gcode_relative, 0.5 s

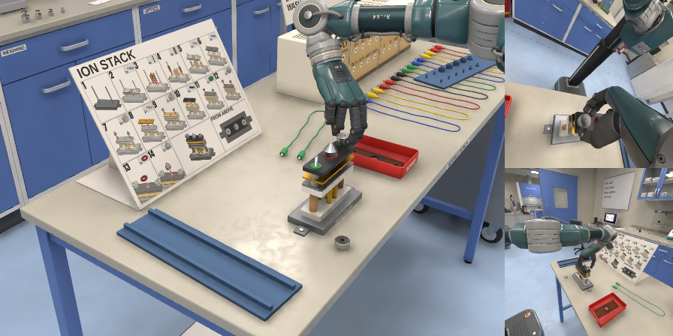R 439 -425 147, 2 2 -100, -80 60 -1, 30, tips 15 24 125, 23 69 126, 6 69 125, -10 41 63, -21 39 57. Base. Camera 167 528 636, 38 -78 -50, -90 -44 0

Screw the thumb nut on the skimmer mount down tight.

G91 G1 X-0.8 Y-2.0 Z-0.5 A-0.7 B0.2 C63.7 S30.1
M100 (ring) 0.1 -0.8 2.3
M100 (little) -0.4 0.0 1.0
